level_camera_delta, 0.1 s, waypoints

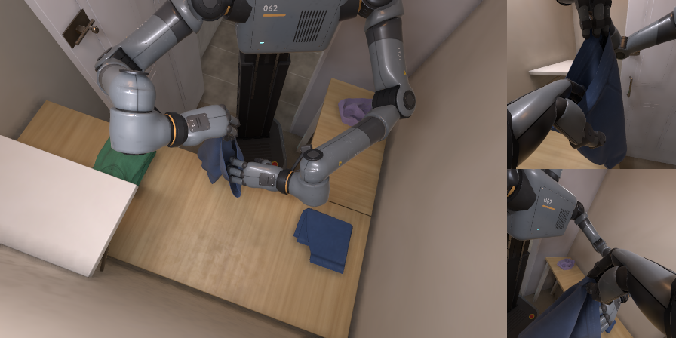R -29 573 304, 25 93 26, 91 -32 26, 0, tips 16 46 120, 24 56 125, 6 56 124, -13 51 121. L 37 730 278, -31 76 57, 95 25 18, 58, tips 17 -9 123, 27 -84 125, 6 -84 125, -16 -83 121. Base. Camera 1887, 8 94 33, 100 -8 0

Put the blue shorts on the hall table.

R500499499500500500500t505524487i498481492m500492496r500501500 L504511494500499501495t500495500i500503500m500501500r500505500 B500500500
